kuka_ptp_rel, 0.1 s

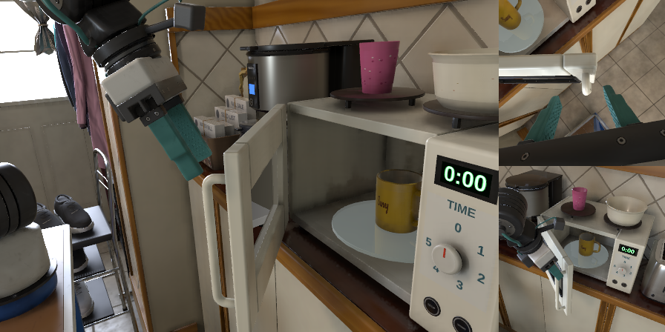R joints 56 -12 122 16 47 -37, 531 -382 219, 40 -21 -89, -47 -88 0, 60. Camera 412 -791 342, 40 86 -31, 90 -43 -5

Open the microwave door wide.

PTP_REL {A1 -0.92, A2 1.14, A3 -2.95, A4 -0.63, A5 2.58, A6 0.36}
